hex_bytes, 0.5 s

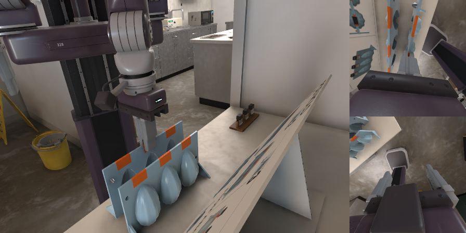R -344 103 349, 0 100 0, -88 0 -47, 94. L -76 253 399, 1 100 0, -76 1 65, 3. Base. Camera 388, -3 44 90, 100 7 0

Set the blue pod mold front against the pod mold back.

80080080080080080000084A72886F7E680D7E2FFF800800800
